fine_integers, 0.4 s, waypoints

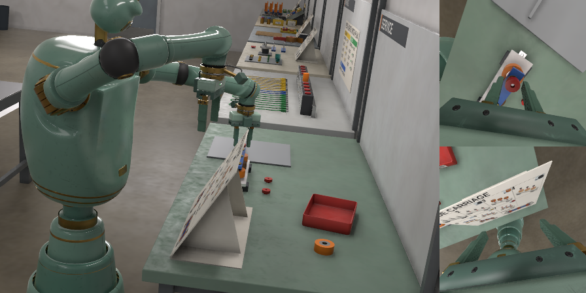R 452 -146 350, 0 0 -100, 0 -100 0, 110. L 421 488 111, 0 0 -100, 87 50 0, 39. Base. Camera 856 -1664 769, -22 93 -30, 96 26 9
45155,-14636,35041,31409,4,-24,11000,42098,48836,11075,15758,27150,-42,3908,0,0,0

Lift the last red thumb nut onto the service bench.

45165,-14651,35035,31409,4,-25,11000,42064,48849,10986,26038,17585,-16,3908,13,-9,-2
